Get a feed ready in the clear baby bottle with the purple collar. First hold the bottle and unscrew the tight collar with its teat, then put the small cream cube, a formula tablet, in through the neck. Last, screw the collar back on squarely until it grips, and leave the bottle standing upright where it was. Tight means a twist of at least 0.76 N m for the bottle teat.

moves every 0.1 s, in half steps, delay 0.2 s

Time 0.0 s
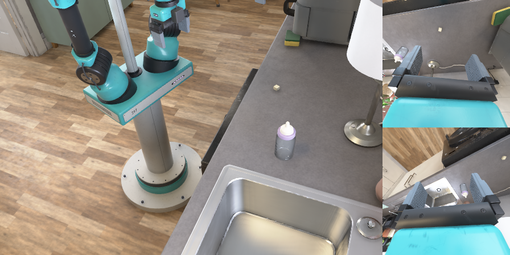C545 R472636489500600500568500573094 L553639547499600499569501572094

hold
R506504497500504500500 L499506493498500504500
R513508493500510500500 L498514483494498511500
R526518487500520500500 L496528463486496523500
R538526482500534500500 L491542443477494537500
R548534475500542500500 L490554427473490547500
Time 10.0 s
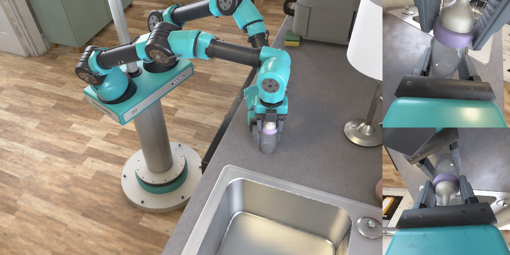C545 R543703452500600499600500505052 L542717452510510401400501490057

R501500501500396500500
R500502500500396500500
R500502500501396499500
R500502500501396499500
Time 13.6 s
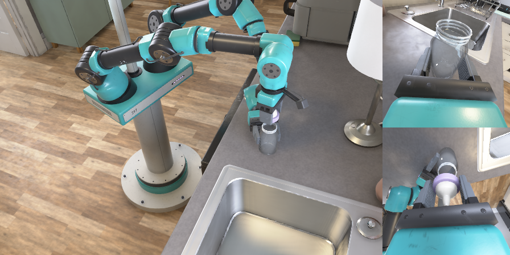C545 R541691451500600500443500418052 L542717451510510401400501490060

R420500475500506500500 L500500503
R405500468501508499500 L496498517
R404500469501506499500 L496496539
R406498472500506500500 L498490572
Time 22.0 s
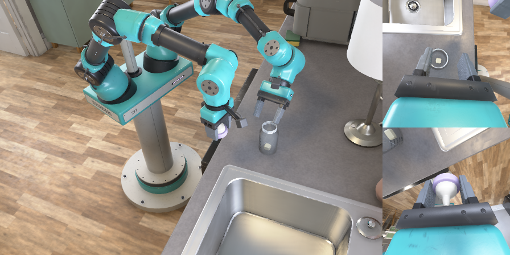C545 R500690439500600500435500424052 L539695456454561435419501558066

L497508538449482528500
L501514534454470524500
L505524526462460518500
L506530516474454513500
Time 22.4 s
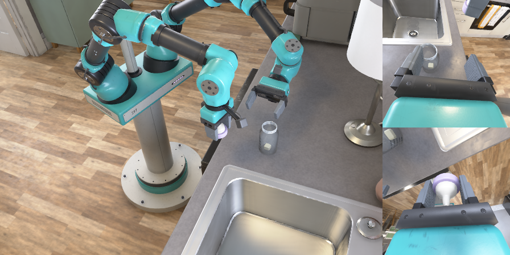C545 R500690439500600500435500424052 L537696465451523416414504551090

L510536505487450509500
L514538495497446506500
L512540486503452503500
L511542482507462502500
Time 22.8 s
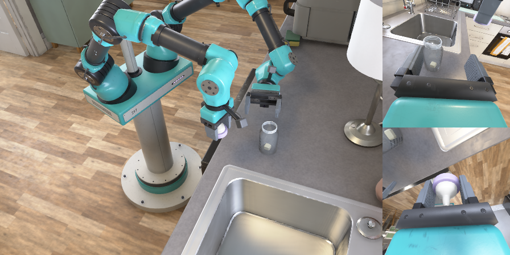C545 R500690439500600500435500424052 L539703468483505402402503517090

L506538480508474503500
L502526482506486500500
L500514489503494500500
L500506494
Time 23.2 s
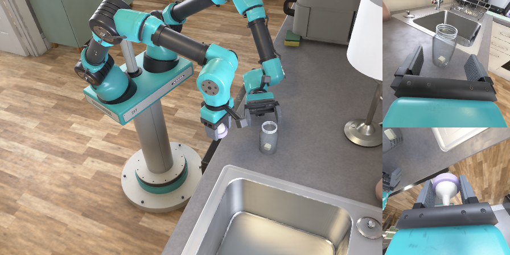C545 R500690439500600500435500424052 L541711464508510401400501492090

hold
hold
hold
R511500503 L500506494
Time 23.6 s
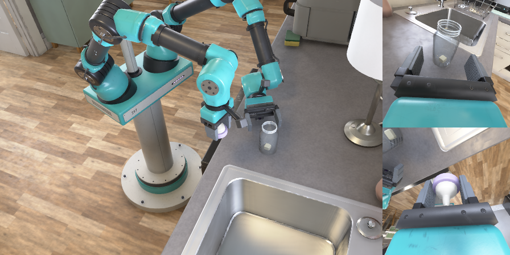C545 R500690439500600500435500424052 L541712463510511401400501490090

R528500507500498500500 L500512489500500500488
R550500513500496500500 L501516477
R568500521500496500500 L503516465
R581504526500496500500 L504516461
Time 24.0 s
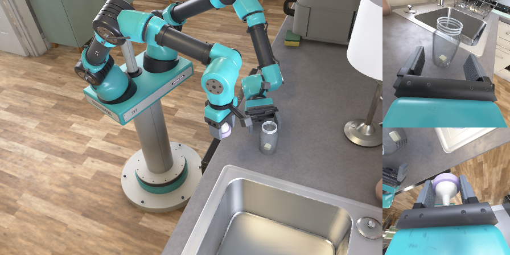C545 R506690440500600500436500423052 L541714460510511401400501491078

R584504523500496500500 L504512461
R584506523500496500500 L504508466
R578510520500496500500 L503504473
R570512520500496500500 L501502483
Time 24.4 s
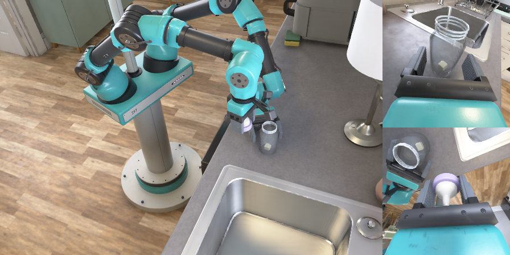C545 R522691445500600500438500421052 L542717453509511401400501491078

R560514518500496500500 L500500489500500500471
R549514515 L500498494
R536514510500498500500
R521512505
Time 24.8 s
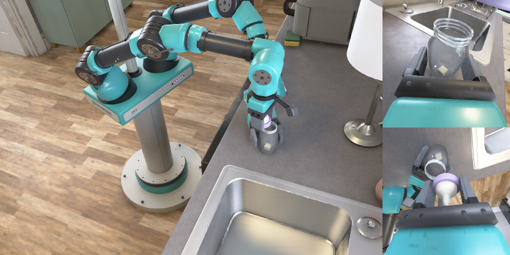C545 R537694449500600500441500420052 L542717449509511401400501491065

R513508502
hold
hold
R500500500
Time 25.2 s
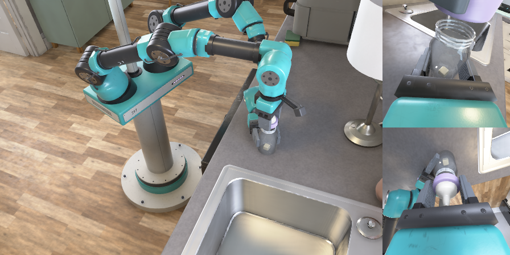C545 R541696450499600500441500419052 L542717449510511401400501491058

hold
R500502500
R499506501
R498510504
R498514504
R500516503
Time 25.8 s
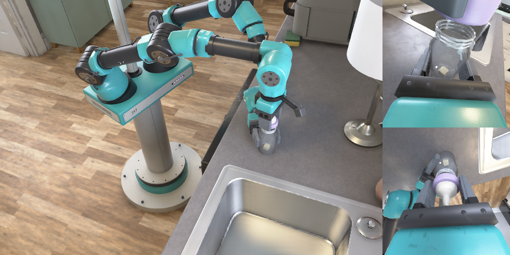C545 R541697450499600500441500419052 L542717449509511401400501491058

R499516501
R500514500499504499500
R501512499500512500500
R501514499500518500500
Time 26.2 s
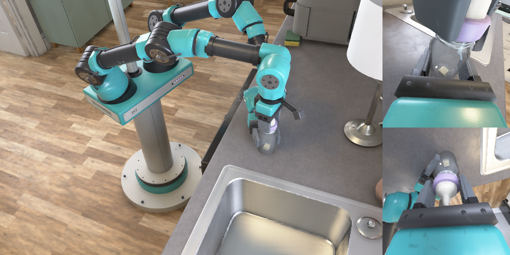C545 R540700451500600500441500419052 L542717449509511401400501491058

R501518499500524500500
R500522500501530501500
R499522501501540501500
R500512503501550501500
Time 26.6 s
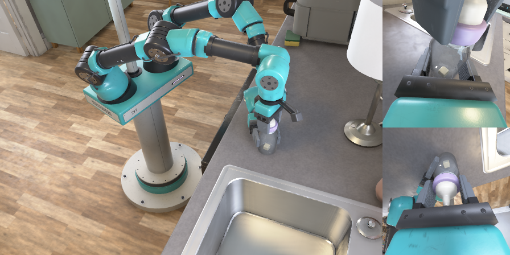C545 R541700451501600499430500429052 L542717449509511401400501491058

R500508503501558501500
R500508503500558500500
R500508503500538500500
hold
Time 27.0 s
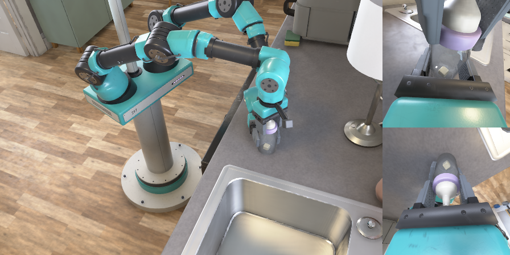C545 R540702451500600500408500460052 L542717449509511401400501491058

hold
hold
R500508500501532501500
R500508500501564501500
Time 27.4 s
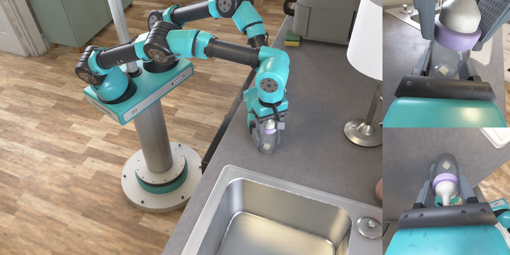C545 R540702451500600500404500471052 L542717449509510401400501491058

R500508500500586500500
R500508500500600500500
R500508500500604500500
R500506500500604500500
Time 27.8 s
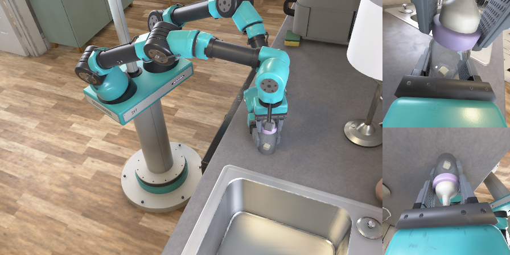C545 R540702451500600500402500520052 L542717449509511401400501491058

R501506501500606500500
R501506501500606500500
R501506501500604500500
R500506500500604500500
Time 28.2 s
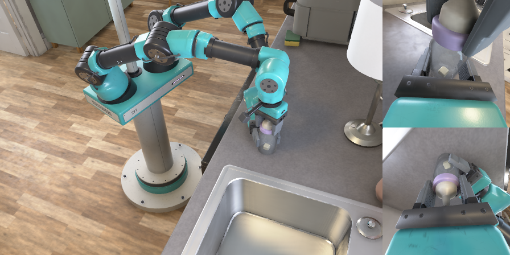C545 R540702452500600500445500584052 L542717449509511401400501491058

R500506500500604500500
R501506501500604500500
R501506501500606500500
R501506501500606500500
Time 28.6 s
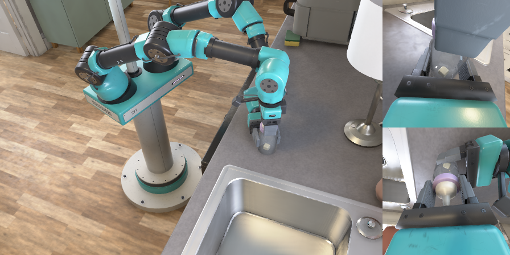C545 R541702452500600500520500598052 L542717449509511401400501491058

R503506500499606499500
R503504500499606499500
R503506500500604500500
R503506500500604500500
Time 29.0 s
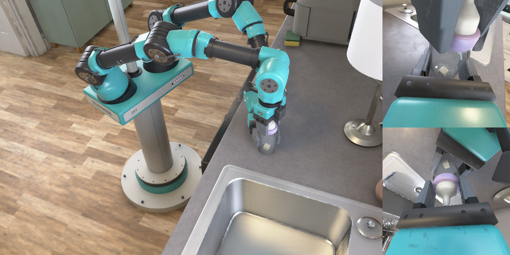C545 R541703452500600500583501555052 L542717449509511401400501491058

R503506500499604499500
R501506499499602499500
R501506499500592500500
R501506499500578500500
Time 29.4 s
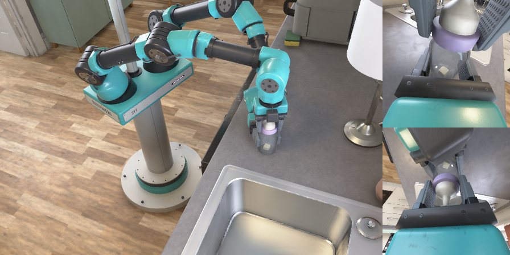C545 R542703452500600500598500481052 L542717449509511401400501491058

R500506500499558499500
R500506500499544499500
R503506500500528500500
R503506500
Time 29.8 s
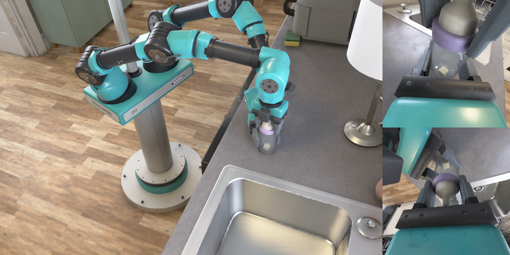C545 R542703451500600500578500437052 L541717449507511401400501493058

hold
hold
R503504500500502500520
R503502500500496500500
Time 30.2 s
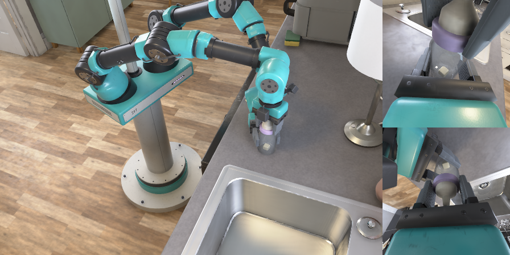C545 R542703451500600500574500433052 L541717449506511401400501494058

R501500499500496500500
R500494500
R500484500
R500468500499502499522
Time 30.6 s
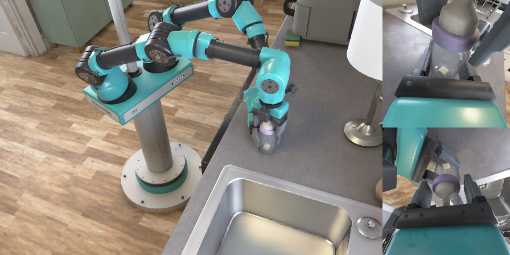C545 R542703451499600500576501436072 L542717449510511401400501490058

R499444499
R490424498500500500500
R467434503
R443456506
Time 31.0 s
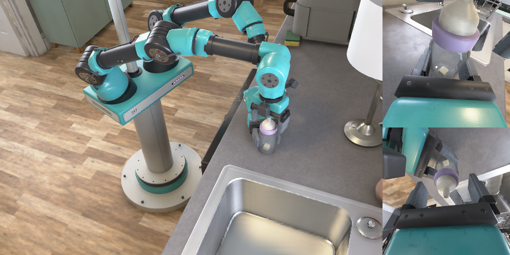C545 R542694451500600500576500435094 L542717449510511401400501491058

R426466508 L503498500
R417474511 L506492497
R422478509 L514486492
R435484506 L528484486
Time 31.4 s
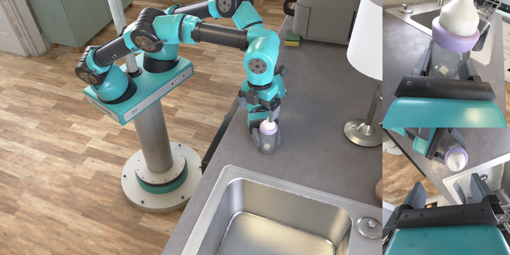C545 R529684452500600500576500435094 L542717449509511401400501491058

R452488504 L539490480
R466492501 L543496479
R484498501 L538504482
R494498500 L529510487
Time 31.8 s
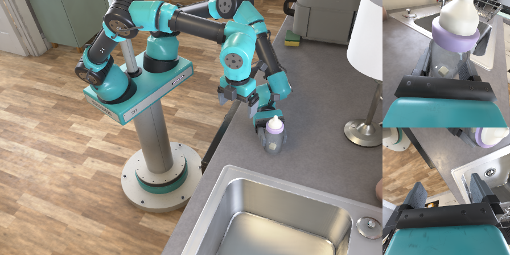C545 R516681454500600500576500435094 L548715446509511401400501491058

R500500500 L520514492
L510510496
L506504497
hold
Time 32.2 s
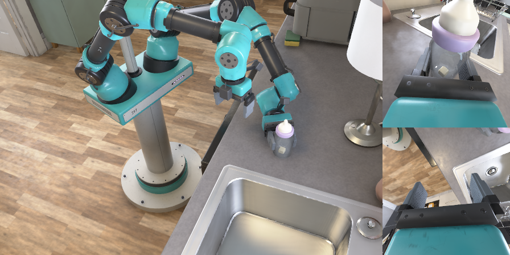C545 R514681454500600500576500435094 L554717443509511401400501491058

hold
hold
L500500500500500500529
hold
hold
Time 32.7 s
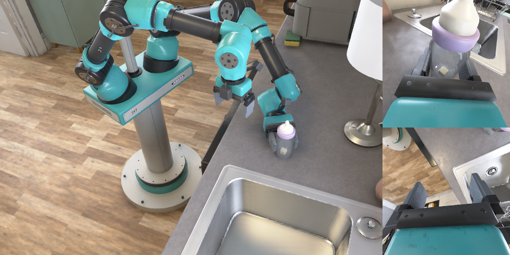C545 R515681454500600500576500435094 L555717443510511401400501491058

hold
hold
hold
L500500508
